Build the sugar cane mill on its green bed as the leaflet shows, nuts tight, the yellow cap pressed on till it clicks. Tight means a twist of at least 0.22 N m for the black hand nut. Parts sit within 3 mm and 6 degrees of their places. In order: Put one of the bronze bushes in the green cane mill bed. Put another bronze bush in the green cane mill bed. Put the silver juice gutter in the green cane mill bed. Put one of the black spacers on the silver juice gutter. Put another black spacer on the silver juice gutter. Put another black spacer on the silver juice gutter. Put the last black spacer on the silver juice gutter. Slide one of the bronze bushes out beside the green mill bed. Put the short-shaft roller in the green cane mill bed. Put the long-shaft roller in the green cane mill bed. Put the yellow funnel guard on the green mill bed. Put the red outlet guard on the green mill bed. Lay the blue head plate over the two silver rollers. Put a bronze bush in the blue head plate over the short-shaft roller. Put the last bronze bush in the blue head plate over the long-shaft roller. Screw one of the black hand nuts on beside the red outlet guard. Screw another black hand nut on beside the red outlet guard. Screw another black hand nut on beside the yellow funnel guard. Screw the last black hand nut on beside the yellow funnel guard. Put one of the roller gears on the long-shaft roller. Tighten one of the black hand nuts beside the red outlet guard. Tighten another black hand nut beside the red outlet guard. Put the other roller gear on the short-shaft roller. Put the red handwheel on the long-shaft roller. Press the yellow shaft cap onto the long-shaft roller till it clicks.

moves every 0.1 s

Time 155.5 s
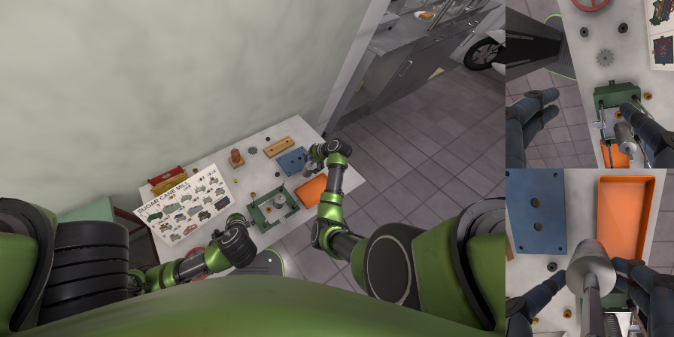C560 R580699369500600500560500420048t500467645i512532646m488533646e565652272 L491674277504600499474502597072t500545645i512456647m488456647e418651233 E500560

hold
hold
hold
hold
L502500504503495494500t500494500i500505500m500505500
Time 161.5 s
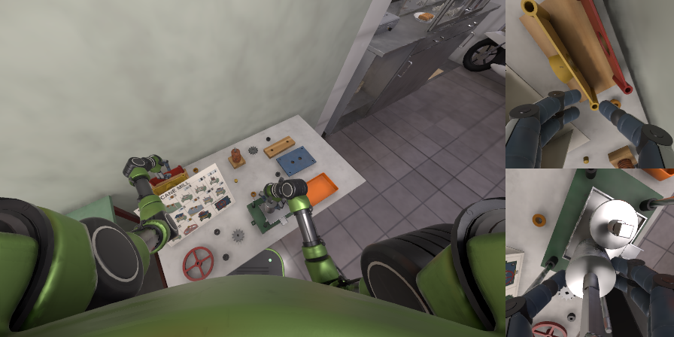C560 R525703319500600497589498455048t500467645i512532646m488532646e563655229 L380717366512599511498489599021t500520645i512481646m488481646e425648275 E500560

L465521471493462489500
L469519473490464489500
L474515478489470489500
L481511483489478491500
L489505489492487494500
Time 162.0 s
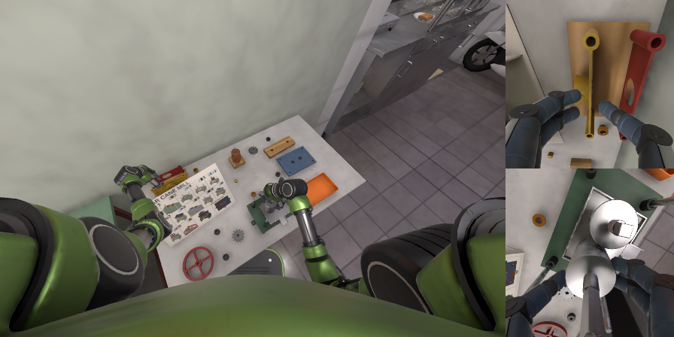C560 R525703319500600497589498455048t500467645i512532646m488532646e563655229 L368725356523597507453505588021t500520645i512481646m488481646e420646275 E500560

hold
hold
hold
hold
L501499499
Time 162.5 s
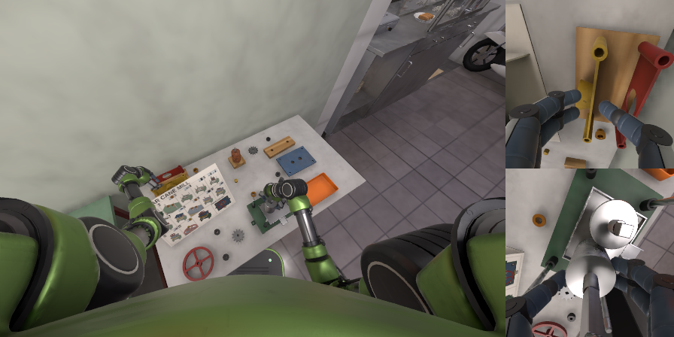C560 R525703319500600497589498455048t500467645i512532646m488532646e563655229 L366726355526597505448510585021t500520645i512481646m488481646e418645277 E500560

hold
hold
R501497500
hold
hold
R502497499
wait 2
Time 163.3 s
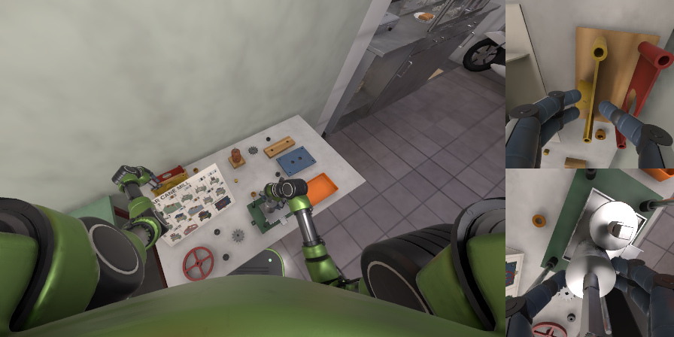C560 R526703319500600497589498455048t500467645i512532646m488532646e563655230 L366726355525597505448510585021t500520645i512481646m488481646e418645277 E500560

hold
R500500498501501501500 L501508500
R500502498 L500518500
R501504498501501502500 L500524501
R501504498 L500524500
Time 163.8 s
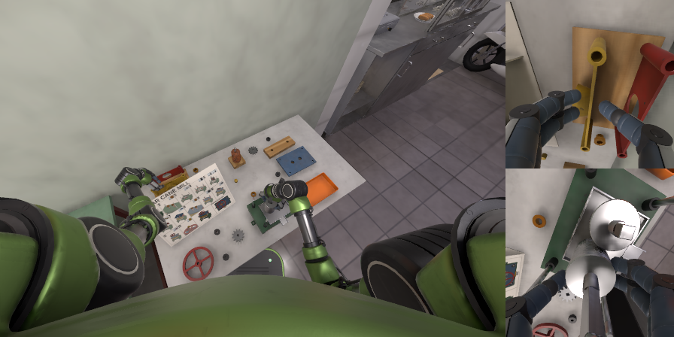C560 R526704319499600498589500454048t500467645i512532646m488532646e563654229 L366730355526597505448510585021t500520645i512481646m488481646e416643279 E500560

R501506498 L501519500
R501508498 L501513499
R501509499 L501507499
R501508499
R501504499
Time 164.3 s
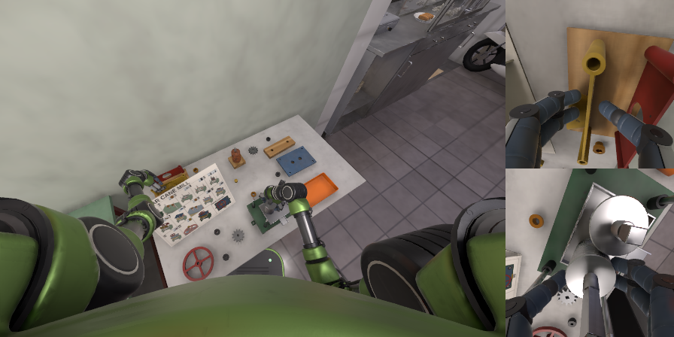C560 R526709319499600498589500454048t500467645i512532646m488532646e563654228 L366736355526597505448510585021t500520645i512481646m488481646e414641281 E500560

hold
hold
L501499498
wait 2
R501499499t500518496i500484496m500485497 Lt500495500i500504500m500504500
R501498499t500501500i500499500m500499500
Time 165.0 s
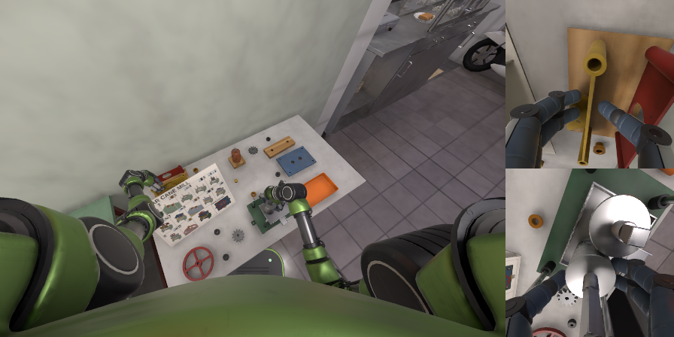C560 R526709319498600498589500454048t500467645i512532646m488533646e563654228 L366736355525597505448510585020t500519645i512482646m488481646e414641281 E500560

Rt500499500i500501500m500501500 Lt500495500i500505500m500504500
Rt500498500i500503500m500503500 Lt500495500i500505500m500504500
R501498499t500497500i500504500m500503500 Lt500495500i500505500m500504500
R501497499t500493500i500508500m500507500 Lt500495500i500505500m500504500
R501489499t500490500i500509500m500509500 Lt500495500i500505500m500504500
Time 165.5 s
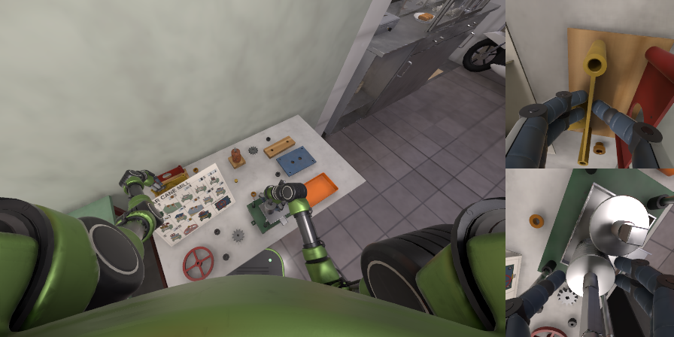C560 R526709319498600498589500454061t500460645i512539647m488539647e563654228 L366736355525597505448510585004t500510646i512490647m488488646e414641281 E500560

R501479499t500493500m500507500 Lt500495500i500505500m500504500
R501466499 Lt500499500i500505500m500505500
R501456498 Lt500501500i500500499m500505500
R501451499 L501499499t500492496i500506497m500504498
R501450499 Lt500479489i500515493m500512494
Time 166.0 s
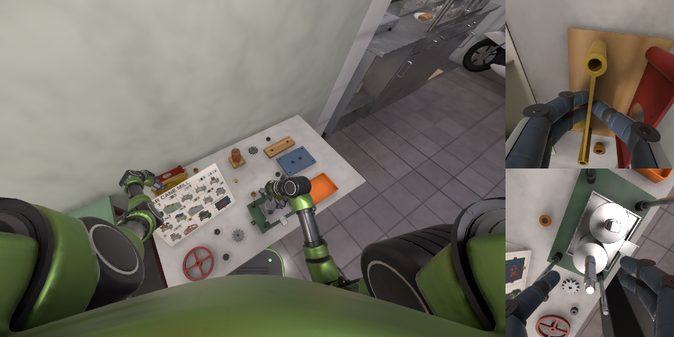C560 R526694319498600498589501454071t500455645i512544647m488544647e563655229 L366736355526597505448510585000t500509646i512492646m488492647e414641282 E500560

R501458499 Lt500468480i500523488m500521488
R501467499 L501498499t500468478i500525486m500524486
R501480498 L504498494t500470479
L508497488i500526486
L510497483t500471480
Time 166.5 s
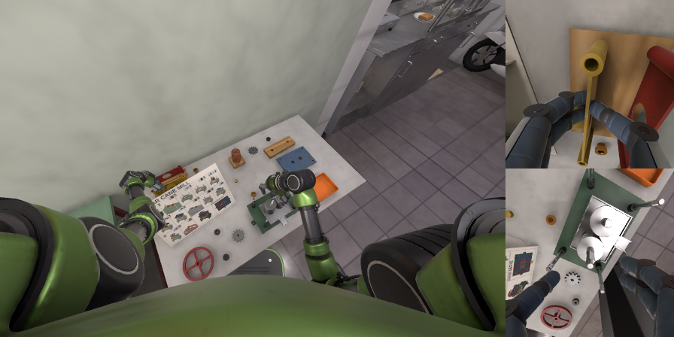C560 R526683319499600498589500454071t500455645i512544647m488544647e562655232 L368736353525597505448509585000t500506644i512492646m488492646e415642279 E500560

L512497480
L512497481
L511497482
L508498488
L505498493
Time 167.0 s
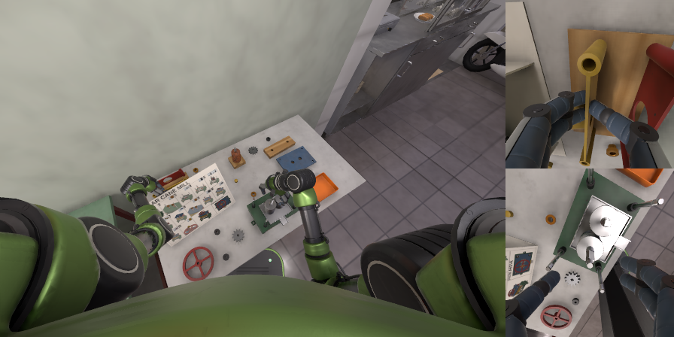C560 R526683319499600498589500454071t500455645i512544647m488544647e562655233 L371736347525597505448509585000t500506644i512492646m488492646e422648272 E500560

hold
hold
hold
L500499500500498500500
L498499501501496499500
L498499501502496497500
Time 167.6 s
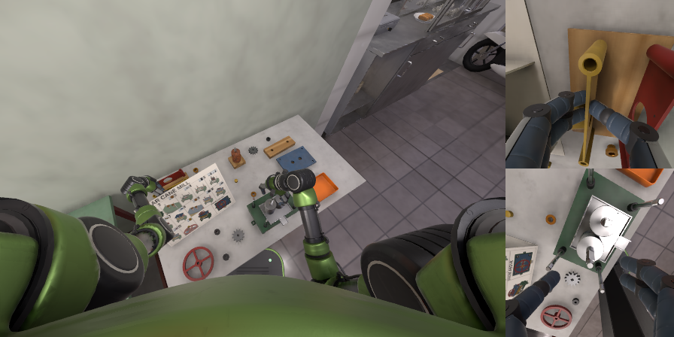C560 R526683319499600498589500454071t500455645i512544647m488544647e562655233 L371736347526596505446510584000t500506644i512492646m488491646e422648272 E500560

L498496500504497494500
L499492499506499492500t500472482i500527485m500525486
L499487499507499491500
L499481499506500492500
L500476499504500494500
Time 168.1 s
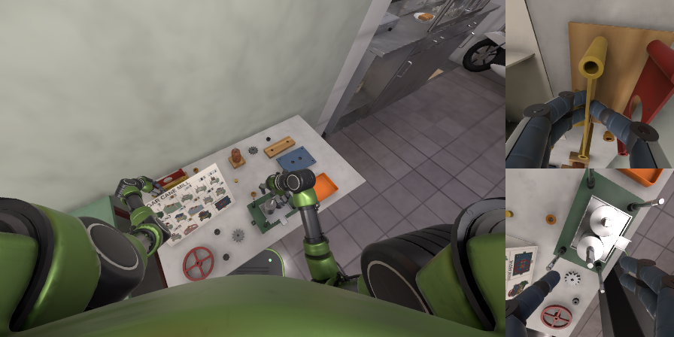C560 R526683319499600498589500454071t500455645i512544647m488544647e562655233 L371734347534593512446509583000t500506644i512492646m488491646e420647271 E500560

L500472499
L501470499501500498500
L501471499
L501474499i500526485m500526485
L501481499
